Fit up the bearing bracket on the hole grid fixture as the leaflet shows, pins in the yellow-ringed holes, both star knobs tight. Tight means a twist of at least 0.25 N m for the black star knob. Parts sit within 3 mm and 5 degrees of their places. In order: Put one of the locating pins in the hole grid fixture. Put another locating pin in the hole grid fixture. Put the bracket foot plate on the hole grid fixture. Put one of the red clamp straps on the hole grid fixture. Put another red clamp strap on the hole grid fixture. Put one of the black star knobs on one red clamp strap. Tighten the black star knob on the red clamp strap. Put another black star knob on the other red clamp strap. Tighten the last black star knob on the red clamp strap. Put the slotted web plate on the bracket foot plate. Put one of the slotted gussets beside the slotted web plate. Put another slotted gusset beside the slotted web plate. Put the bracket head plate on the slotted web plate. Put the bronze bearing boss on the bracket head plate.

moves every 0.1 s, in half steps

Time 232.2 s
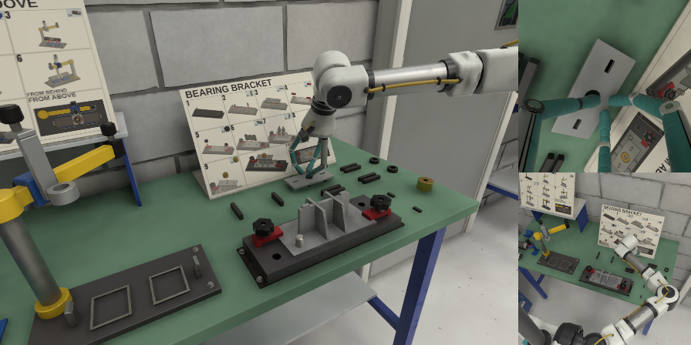C527 R529596428487595528461469587013t500487699i511506700m489507700e624524373

R497476499486500493500
R497464502476500489500
R494460506469500484500m501500500
R492462505463500483500
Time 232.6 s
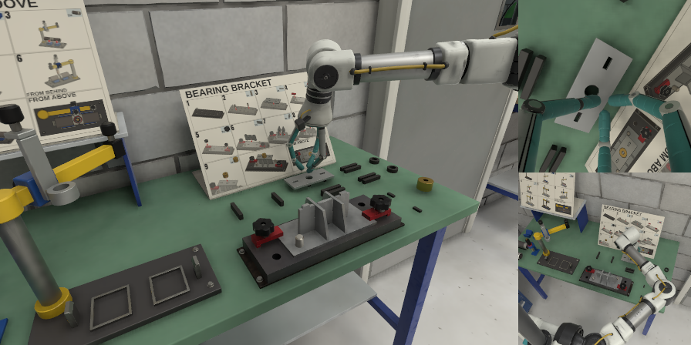C527 R530592428493598517460482590012t500488699i511506700m489507700e619521374

R493470504467500486500
R494478502477500491500
hold
hold
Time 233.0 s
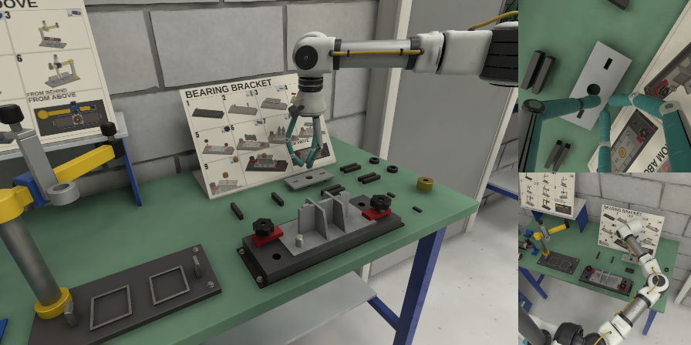C527 R529589428498600505459495591012t500488699i511506700m489507700e609518374

hold
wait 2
R500498496499498498500t500496500i504502500m496502500
R500500493496498498500t500490500i509505500m491505500
R500504493t500485500i513507500m487507500
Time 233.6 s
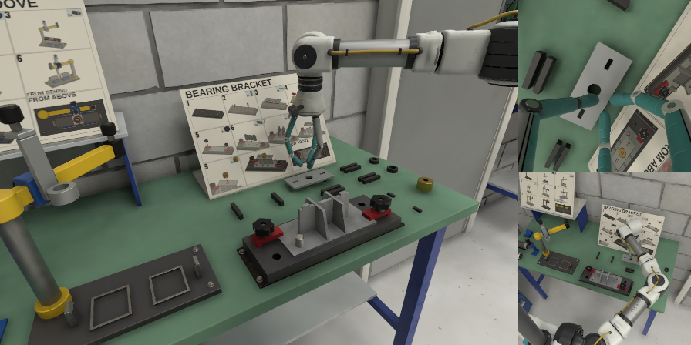C527 R529589428498600504459496591021t500483699i515508700m485509700e608518374

R500506493496498498500t500484500i514508500m486508500
R500508493496498498500t500484500i515509500m485508500
R500510493495496496500t500484500i515509500m485508500
R500512493t500484500i515509500m485508500e486502500
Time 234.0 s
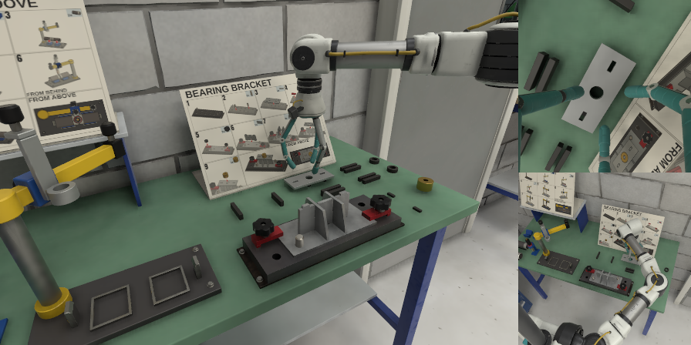C527 R529591427500600501458499591065t500461699i534519700m466519700e607518374

R500514493496498498500t500484500i514508500m486508500
R501520494
R501524497
R501528497
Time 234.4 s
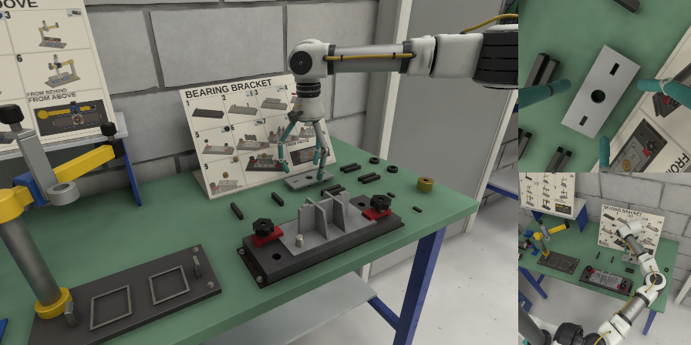C527 R530594426501600500457501590096t500445699i547527700m453527700e606519374

R501530497
R500526496
R501522497
R499514498
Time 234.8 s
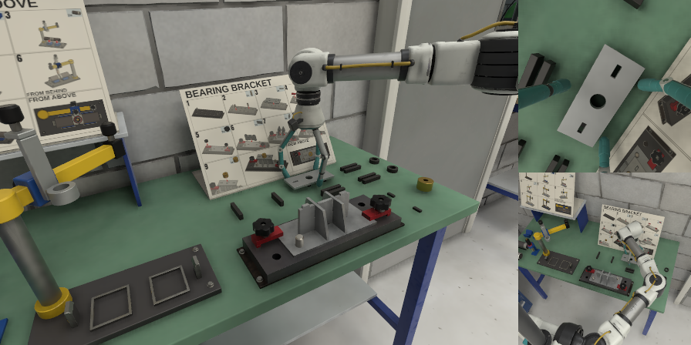C527 R530598426501600499457501590097t500445699i547527700m453527700e605521374

hold
hold
hold
hold
Rt500513500i489494500m511494500
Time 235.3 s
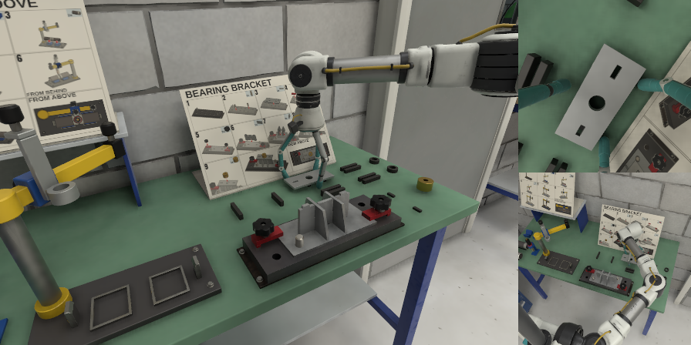C527 R530600427501600499457501590097t500445699i547527700m453527700e605522374

Rt500517500i487493500m513493500
hold
Rt500508500i496497500
Rt500512500i495495499m505496499
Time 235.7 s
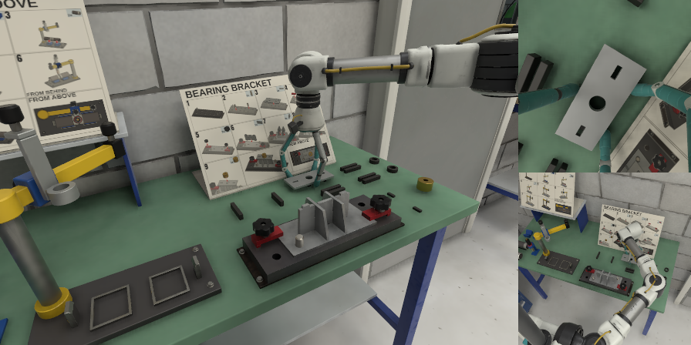C527 R530600427501600499457501590073t500458700i536522700m464522700e605522374

Rt500515499i494493499m506493498
Rt500518497i493491497m507491497
Rt500519496i492488497m507488497
Ri492486497m507486497
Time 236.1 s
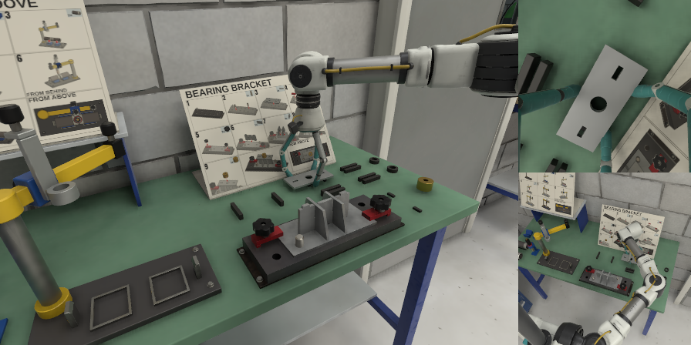C527 R530600427501600499457501590069t500460700i535523699m465523699e605522374

Rt500519496i492484498m506484498
hold
hold
hold
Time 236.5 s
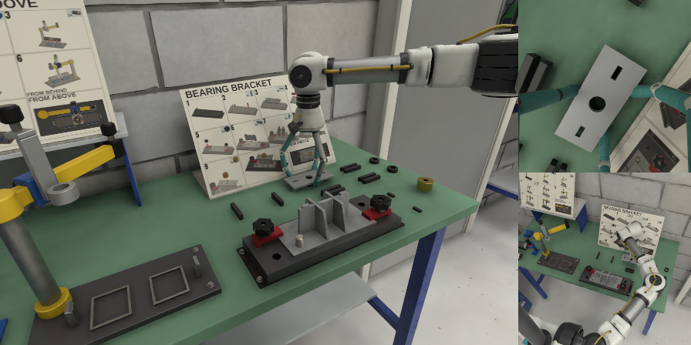C527 R530600427501600500457501590069t500459700i534521699m465521699e605522374

hold
R500492496
hold
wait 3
R500472496
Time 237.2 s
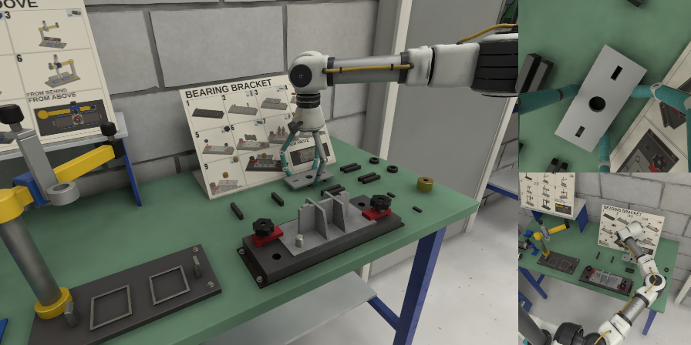C527 R530600427501600500457501590069t500459700i534521699m464521699e606522374

R501450490
R499424469
R498412444e523460502
R496414412499498498500e536460501
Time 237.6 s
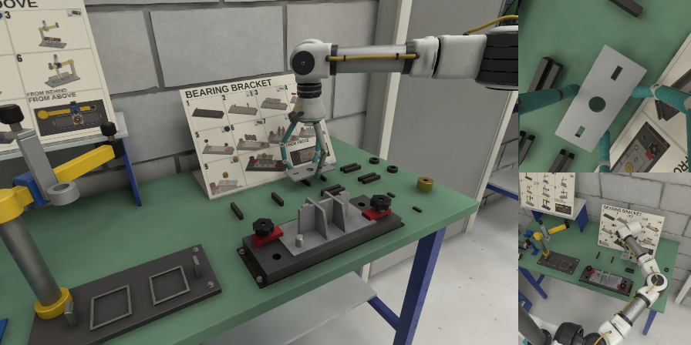C527 R530591424500600500457500590068t500459700i534521699m465520699e608518374

R495424385e540464500
R496438367e542474499
R495448358496500498500e537478498
R497452355e529480498
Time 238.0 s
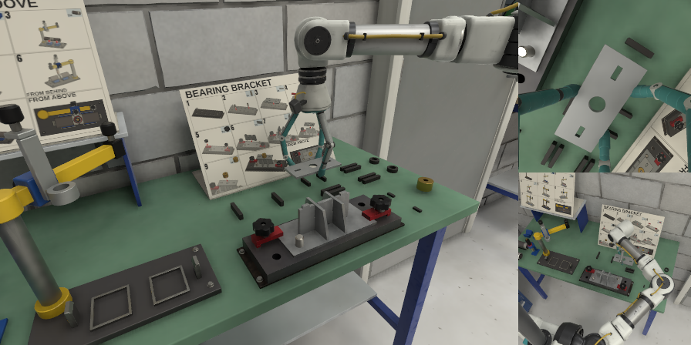C527 R529581406501600500456501590068t500459700i534521699m465520699e615513374

R496456353e527482497
R494458354e519480497
R495460356
R496470367496500498500
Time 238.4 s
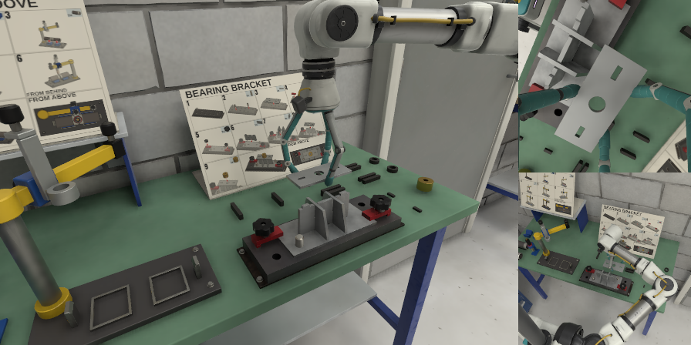C527 R528575384501600499457501590068t500459700i533521699m465520699e618510373

R495480382
R497500414
R498516442497498499500
R499518469
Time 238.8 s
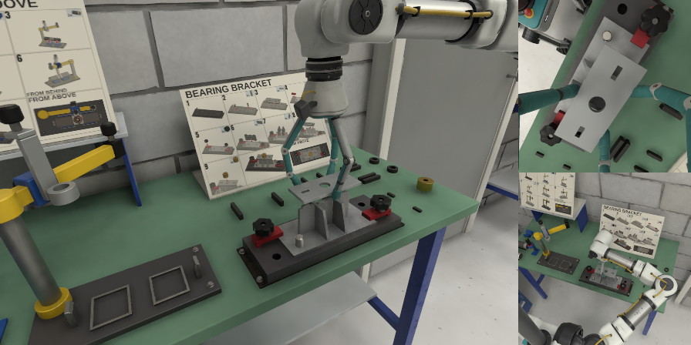C527 R528574370502600498457503590067t500459700i533521699m465520699e618509373

hold
hold
R500498496
hold
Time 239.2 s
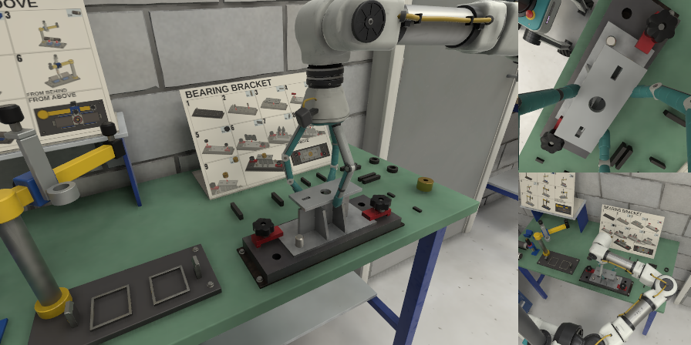C527 R528577368502600497456503590067t500459700i533521699m465520699e618510373

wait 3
R499498498
hold
hold
R500498496
hold
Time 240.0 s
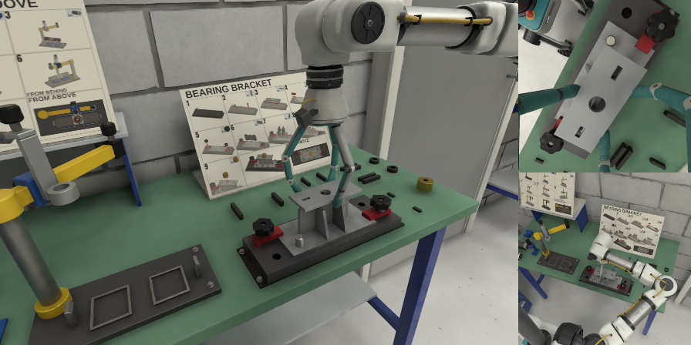C527 R528577368502600497456503590067t500459700i533521699m465520699e618511374

hold
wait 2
R499498498498502501500
hold
R497502499
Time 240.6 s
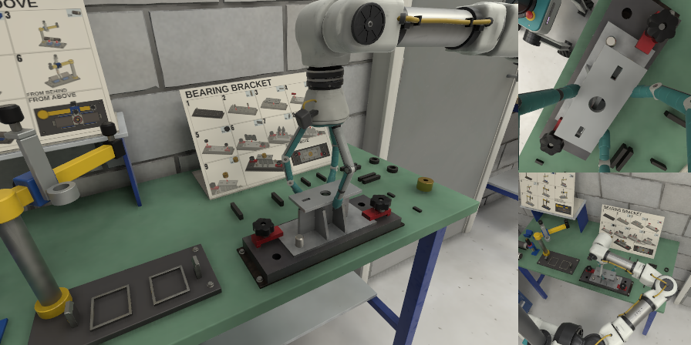C527 R528577368502600497456504590067t500459700i533521699m465520699e618511374

R497502499
R497506499
R498506497
R500506496
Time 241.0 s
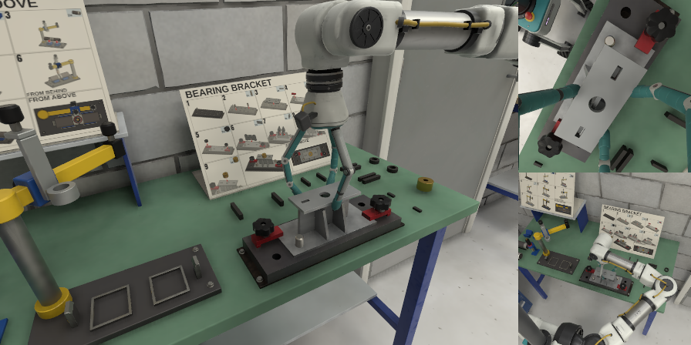C527 R527579368502600496457504590067t500459700i533521699m465520699e618512374

R500506496
R499506498
R499506498
R499504498
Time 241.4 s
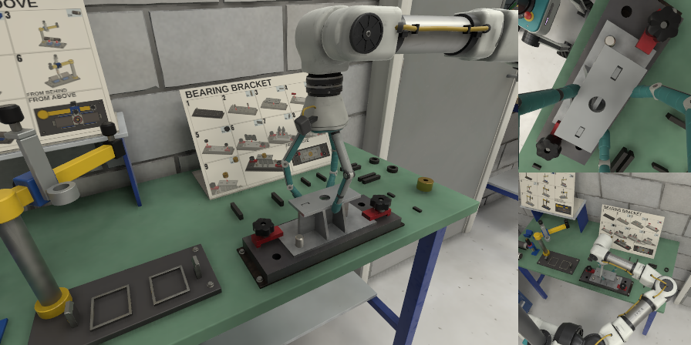C527 R527580368502600496457504590067t500459700i533521699m465520699e618513374

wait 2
Rt500502500i501500501m500500501
Rt500501500i501500500
Rt500499500m499500500
R499496498i501500500
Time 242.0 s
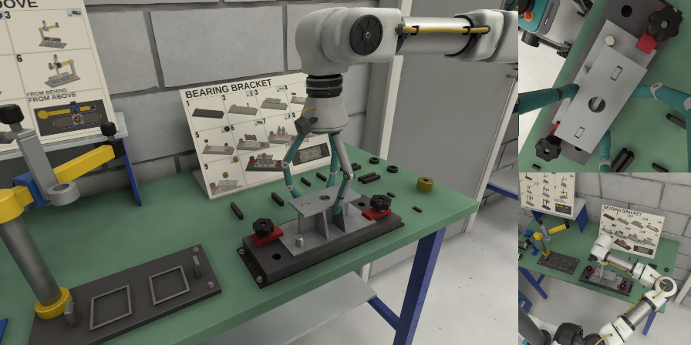C527 R527580368502600496457504590070t500457700i534522699m465521699e618513374

R501476497t500499500i502500500m498500499
R504452500t500498500i503501500m497501500
R532442513t500495500i506502500m494502500
R564446530503500501500t500490499i512505500m489505500e567476490
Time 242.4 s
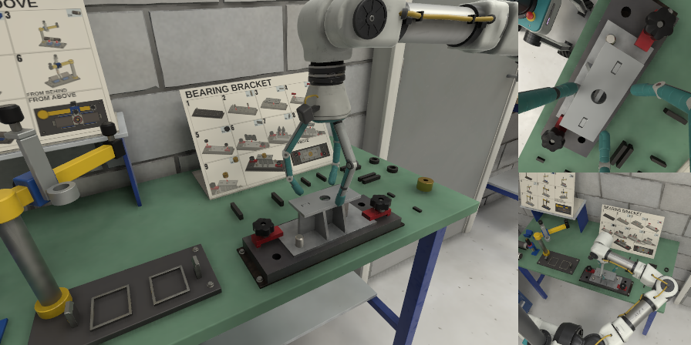C527 R529575369501600497457504590080t500453700i539524699m460523699e619511373

R601474550t500489499i511505500m490506500e603492484
R623498562501498502500t500494500e624504475
R634516568m498501500
R638524571502498499500
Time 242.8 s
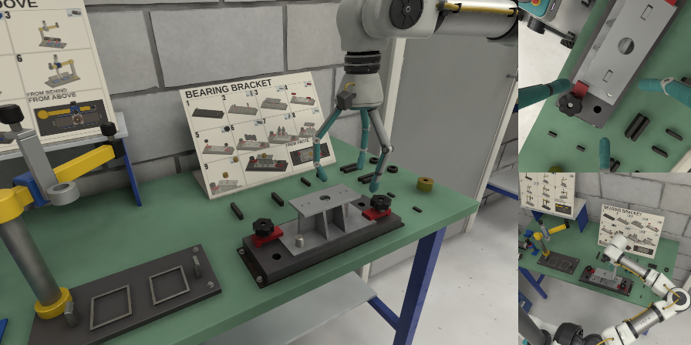C527 R547574378500600497456503590098t500444700i548528699m452528699e635510370

R640528570502498499500
R640530570
R640530567503498501500
R641530569e604516443
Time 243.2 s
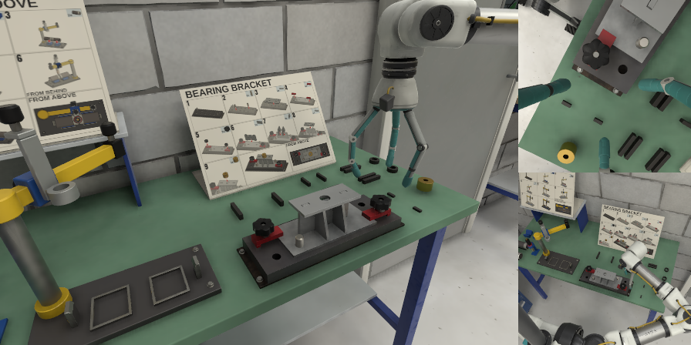C527 R568579389500600498455502589098t500444700i548528699m452527699e654514364

R641530569e600512441
R640530570e586510442
R635532566503498498500
R624532561
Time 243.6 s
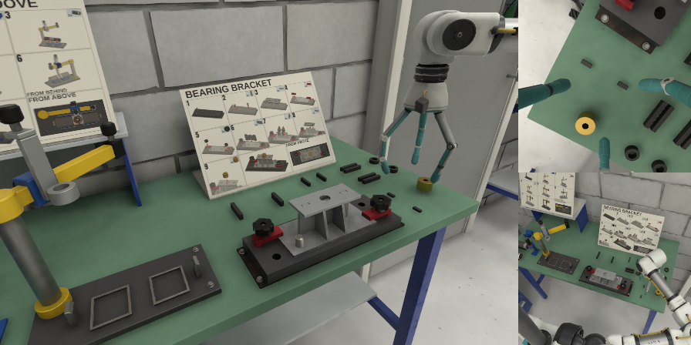C527 R589584400500600499454501589098t500444700i548528699m452527699e667516355

R604538547
R579538537503500501500
R548530524
R526516512
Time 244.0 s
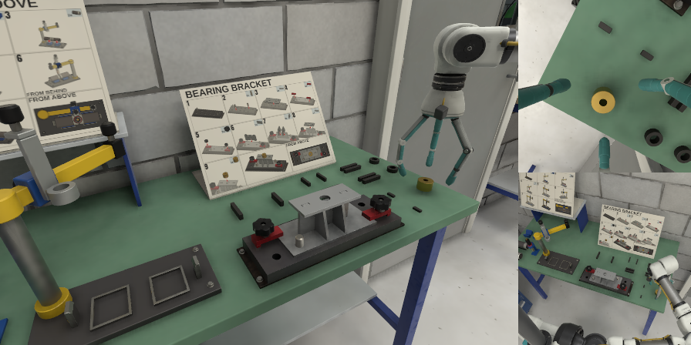C527 R602590406499600499454500589098t500444700i548528699m452527699e674517349

R511506502502500499500
hold
hold
hold
R498502497t500502499i497498500m503499500
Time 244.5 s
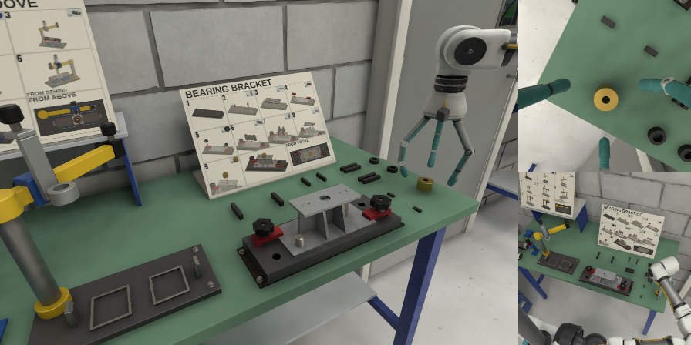C527 R603590407500600500454500589098t500445700i548528699m452527699e675518349

R496508498t500508499i493495500m508496500
R496514498t500512500i489494500m511494500
R497516499t500512500i489494500m511494500
R499516498t500512500i490494500m510494500
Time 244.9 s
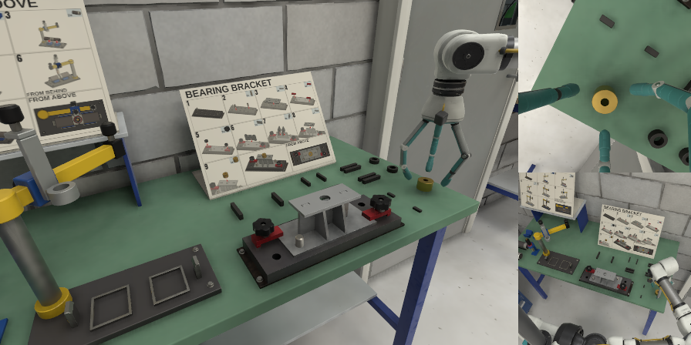C527 R602593407500600500454500589070t500459699i536521699m464521699e674518349

R499516498t500503500i496497500m504497500
R499516498t500514497i482490496m518490496
R499516498t500504500i497498500m503498500
R499516498t500508499i491495499m509495499
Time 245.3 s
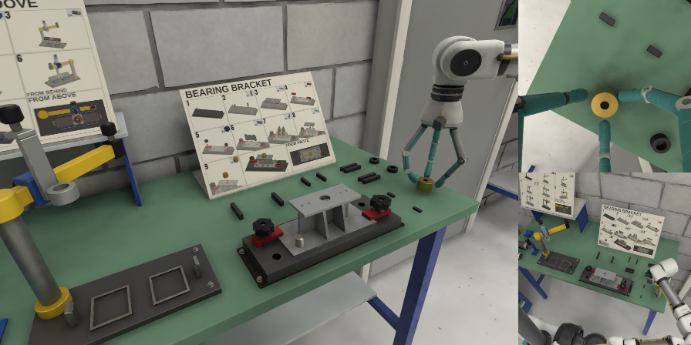C527 R602596407500600500454500589046t500469698i525514698m475514698e674519349

R501516497t500497502i506503502m494503502
hold
R500506496
hold
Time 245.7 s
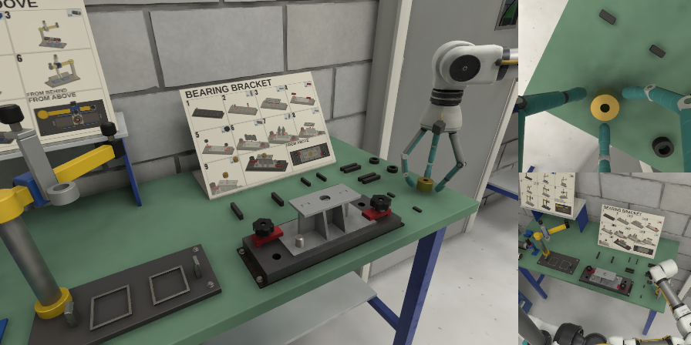C527 R602598407500600500454500589053t500467700i529516699m471516699e674519349

hold
hold
Rt500503500i498499500m502499500
Rt500509500i493496500m507496500
Rt500512500i490494500m510495500
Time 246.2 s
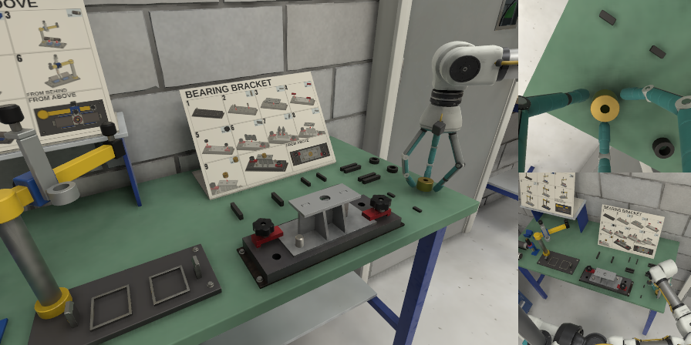C527 R602598407500600500454500589042t500474700i524514699m476514699e674520349

Rt500505500i491495500m509495500
Rt500504500i496498500m504498500
Rm501500500
Rt500507498i493496498m506497498
Rt500510497i488493496m512493496
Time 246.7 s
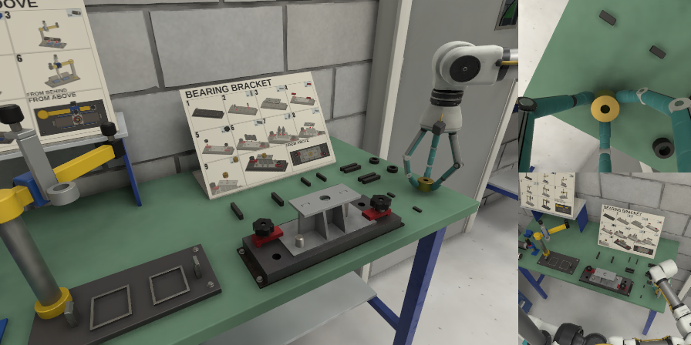C527 R602598407500600500454500589031t500479699i520511700m481512699e674519349

Rt500511496i485492495m514491495
hold
Rm513492496
Rt500506499i490494497m509495498
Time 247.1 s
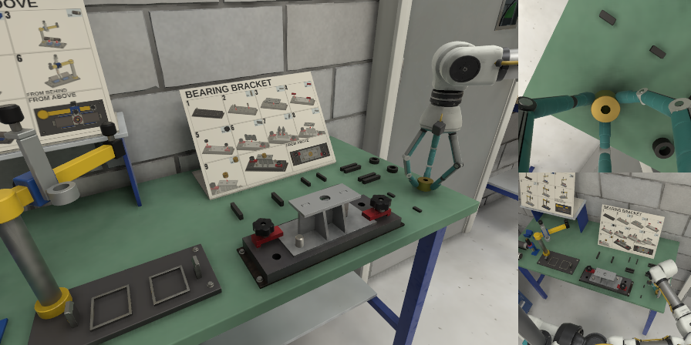C527 R602598407500600500454500589030t500480699i519511699m481511699e674520349

Rm509495497
hold
Rt500507498
R499492498
R498474497
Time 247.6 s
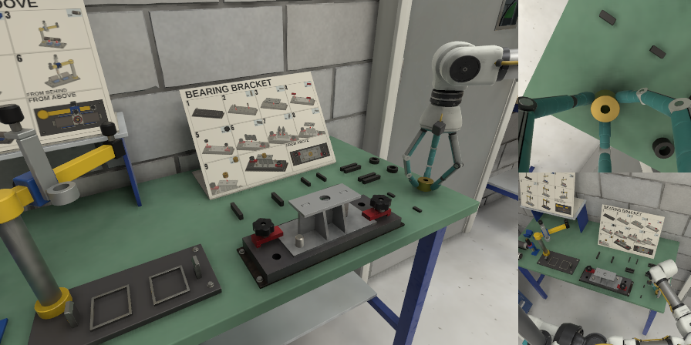C527 R602598407500600500454500589031t500479699i519511699m481511699e674520349

R492450495
R476424485
R453408471e485476514
R424410456t500508498i488494496m511494497e470474527
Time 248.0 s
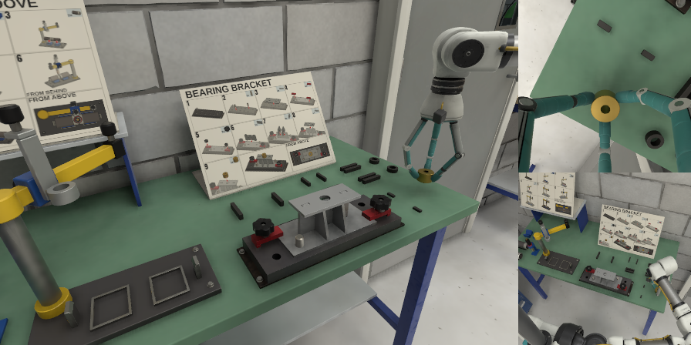C527 R600589406500600500454500589031t500479699i519511699m481511699e674518350

R400422440t500509497i487493495m512493496
R383438432t500510497i486492495m514493495
R373452424
R369460422
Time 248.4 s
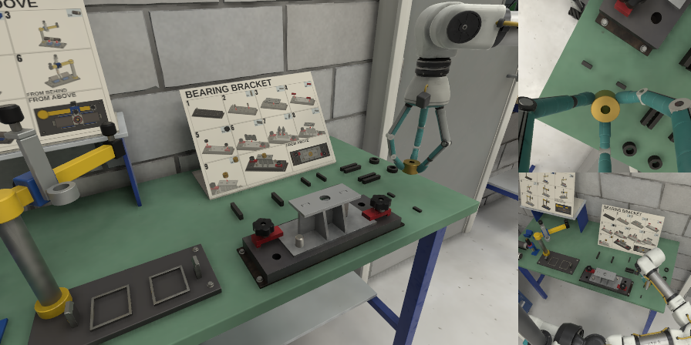C527 R584579397500600500454500589030t500480699i519511699m481511699e666514356

R369464422e418480550
R368462420
R368462420
R368462420
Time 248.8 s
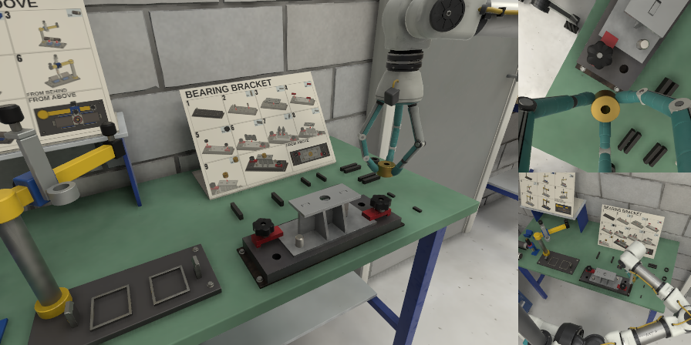C527 R566575387500600500454500589030t500480699i519511699m481511699e652511364

R367464422
R368464423
R368466423e380474532
R378474428
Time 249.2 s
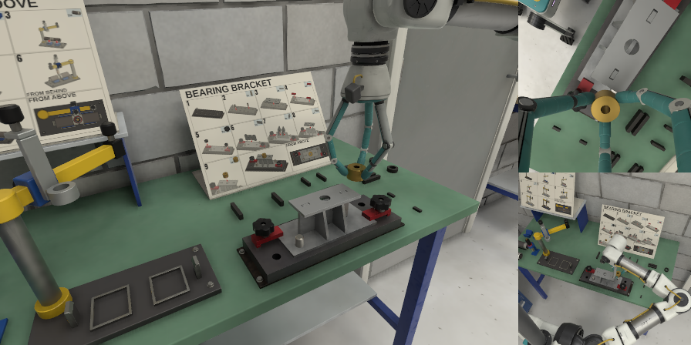C527 R544569374500600500454500589030t500480699i519511699m481511699e634508371

R393486433
R421504451
R451520467
R475522483
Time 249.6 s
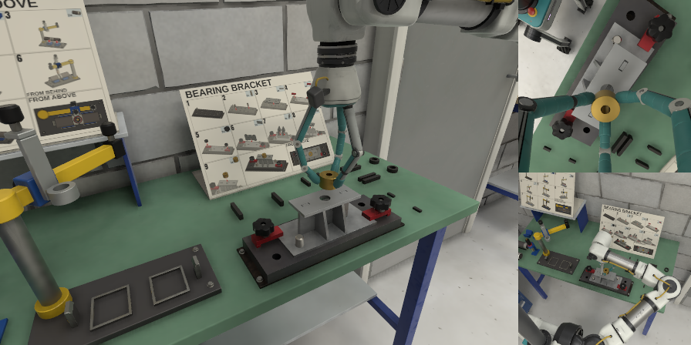C527 R530569366501600500454500589030t500480699i519511699m481511699e620506373

hold
hold
hold
hold
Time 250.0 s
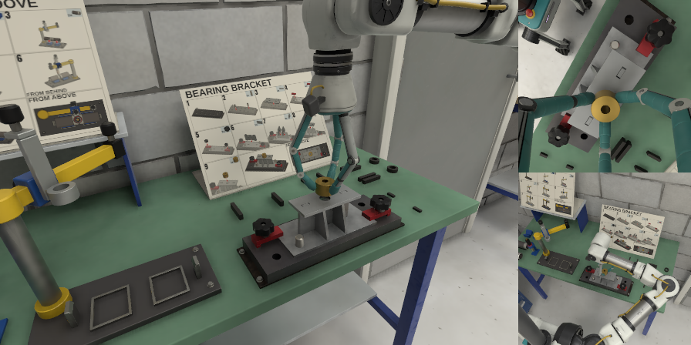C527 R528571365500600500454500589030t500480699i519511699m481511699e619508373

hold
R500498496
R500500493504500500500
R502504492
R500506493
R500506496
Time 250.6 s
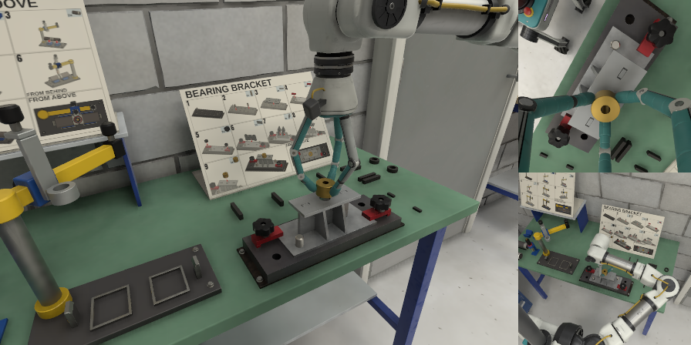C527 R529572365500600501454499589030t500480699i519511699m481511699e619508373

R501506497
R501506497
R501506497
R499508498
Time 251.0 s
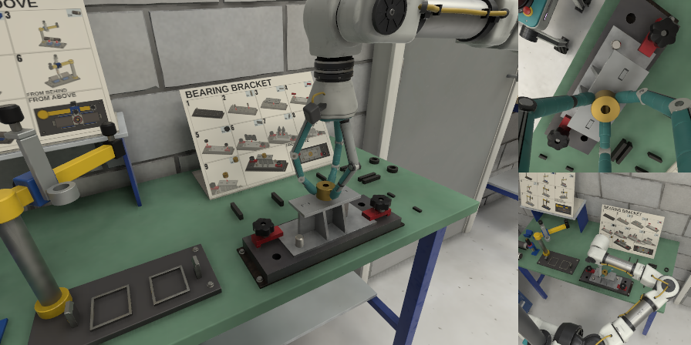C527 R529573365500600502454499589030t500480699i519511699m481511699e619509373

R499508498
R499506498
Ri485493495m515494495
hold
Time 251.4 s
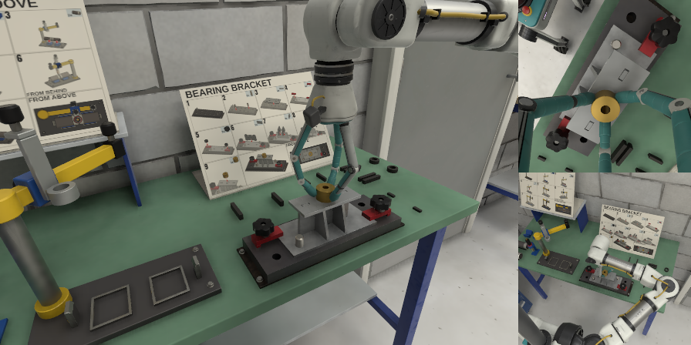C527 R529574365500600502454498589030t500480699i519511699m482512699e619509373

hold
R498502497t500505499i493496498m507497498
Rt500499500i500499500m500499500
Ri501500500m499500500
Rt500498500i501501500m499501500
Rt500498500i502501500m499501500
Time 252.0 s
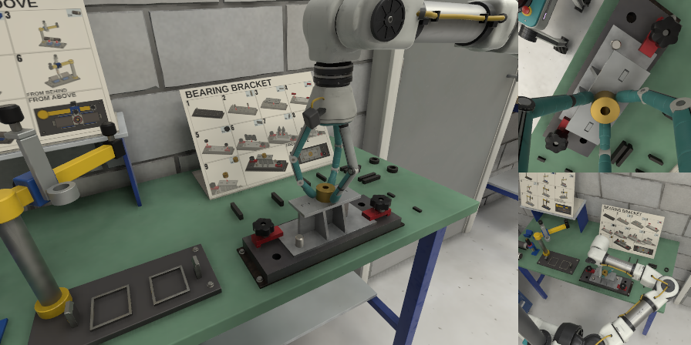C527 R529575365500600502454499589034t500477699i520512699m479513699e619510373

Rt500498500i502502500m498501500
R501496497t500492500i507504500m493504500
Rt500486500i511506500m488506500
Rt500485500i512507500m488507500
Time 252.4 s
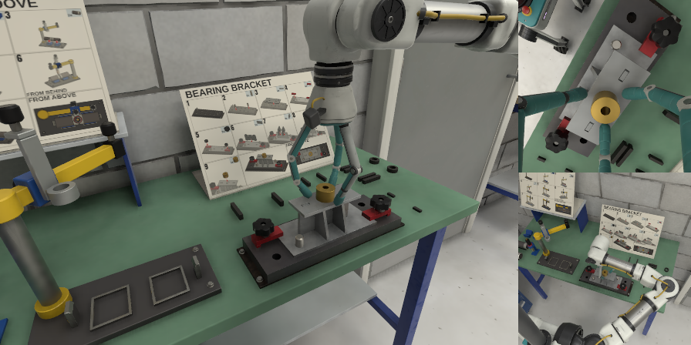C527 R529575365500600502454499589057t500465699i530518699m470518699e619510373

Rm492504500
Ri504502500
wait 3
R498486497
R500466496
